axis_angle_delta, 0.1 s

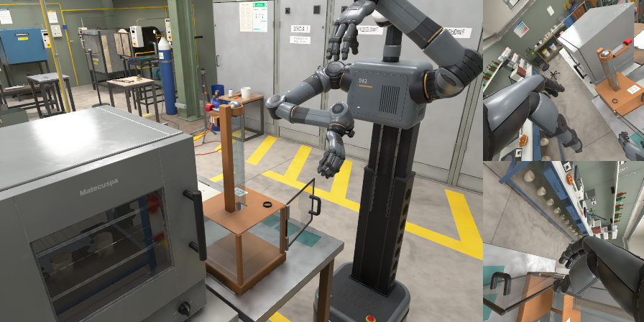R 491 -3 1177, 44 -35 -83, 57 82 -4, 36, tips 17 21 123, 26 73 124, 6 73 124, -15 73 121. L 568 82 1596, 0 0 -100, -100 0 0, 96, tips 17 13 122, 29 -106 124, 6 -107 125, -18 -107 121. Camera 1485 592 1725, -64 -65 -41, -70 71 -3

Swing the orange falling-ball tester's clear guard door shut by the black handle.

right position: -1.8 1.7 -4.2; rotation: -0.58 -0.81 -0.05 10.0; gripper: 3.6; thumb: 0.0 0.0 0.0; index: 0.0 0.0 0.0; middle: 0.0 0.1 0.0; ring: 0.0 0.0 0.0
left position: 0.0 0.0 0.0
